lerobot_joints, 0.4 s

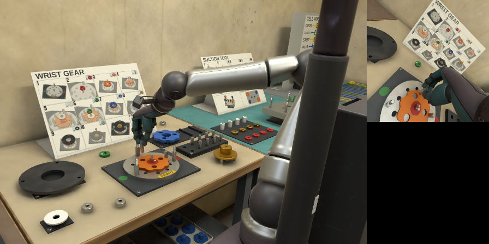R joints 74 32 107 113 -64 52 57, 489 70 944, 5 0 -100, 100 0 5, 2, tips 15 39 124, 24 59 126, 6 53 124, -10 43 56, -22 42 51. Torso joints 499. Base. Camera -242 604 1338, 68 -65 -34, -68 -73 5
{"j1.pos": 74.2, "j2.pos": 31.9, "j3.pos": 107.4, "j4.pos": 113.2, "j5.pos": -64.2, "j6.pos": 52.3, "j7.pos": 56.7, "grip.pos": 2, "thumb_x.pos": 15.1, "thumb_y.pos": 39.2, "thumb_z.pos": 123.9, "index_x.pos": 24.0, "index_y.pos": 58.6, "index_z.pos": 125.8, "middle_x.pos": 5.9, "middle_y.pos": 53.2, "middle_z.pos": 124.3, "ring_x.pos": -10.1, "ring_y.pos": 42.6, "ring_z.pos": 55.9, "little_x.pos": -21.8, "little_y.pos": 41.8, "little_z.pos": 50.7, "t1.pos": 498.5, "forward.pos": 0.0, "left.pos": 0.0, "turn_left.pos": 0.0}

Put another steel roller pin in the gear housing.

{"j1.pos": 66.4, "j2.pos": 29.3, "j3.pos": 100.5, "j4.pos": 114.2, "j5.pos": -65.8, "j6.pos": 47.2, "j7.pos": 59.7, "grip.pos": 0, "thumb_x.pos": 17.7, "thumb_y.pos": 49.1, "thumb_z.pos": 120.3, "index_x.pos": 22.2, "index_y.pos": 50.0, "index_z.pos": 122.4, "middle_x.pos": 5.5, "middle_y.pos": 50.8, "middle_z.pos": 123.8, "ring_x.pos": -10.5, "ring_y.pos": 42.2, "ring_z.pos": 56.2, "little_x.pos": -21.4, "little_y.pos": 41.8, "little_z.pos": 50.7, "t1.pos": 498.5, "forward.pos": -0.1, "left.pos": 0.0, "turn_left.pos": 0.0}
